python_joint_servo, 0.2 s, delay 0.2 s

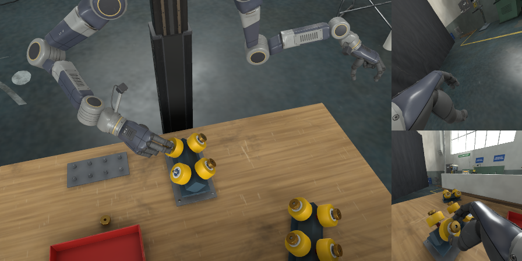R joints 92 52 -111 103 110 -34 -29, 421 -131 126, 0 70 -71, 89 33 32, 37, tips 15 21 124, 24 73 125, 7 73 125, -10 40 66, -22 40 59. L joints 92 23 -18 85 23 -58 -15, 265 698 81, 19 16 -97, -49 -84 -23, 62, tips 15 -8 124, 24 -85 125, 6 -85 125, -10 -40 67, -21 -39 59. Torso joints 664. Base. Camera 1009 -188 870, -63 16 -76, 26 97 0
right.servo_j([1.598, 0.903, -1.941, 1.803, 1.916, -0.599, -0.498])
right.gripper.move(0.037)
right.move_thumb(0.015, 0.021, 0.124)
right.move_index(0.024, 0.073, 0.125)
right.move_middle(0.007, 0.073, 0.125)
right.move_ring(-0.010, 0.040, 0.066)
right.move_little(-0.022, 0.040, 0.059)
left.servo_j([1.598, 0.397, -0.316, 1.481, 0.409, -1.015, -0.254])
left.gripper.move(0.062)
left.move_thumb(0.015, -0.008, 0.124)
left.move_index(0.024, -0.085, 0.125)
left.move_middle(0.006, -0.085, 0.125)
left.move_ring(-0.010, -0.040, 0.067)
left.move_little(-0.021, -0.039, 0.059)
torso.move(0.664)
base.move(0.000, 0.000, 0.000)

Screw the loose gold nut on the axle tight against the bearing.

right.servo_j([1.402, 0.731, -1.623, 1.472, 2.159, -1.167, -1.327])
right.move_index(0.024, 0.072, 0.125)
right.move_little(-0.022, 0.040, 0.060)
left.servo_j([1.597, 0.396, -0.316, 1.479, 0.408, -1.012, -0.254])
left.move_thumb(0.015, -0.009, 0.124)
left.move_index(0.024, -0.084, 0.125)
left.move_ring(-0.010, -0.040, 0.066)
torso.move(0.665)
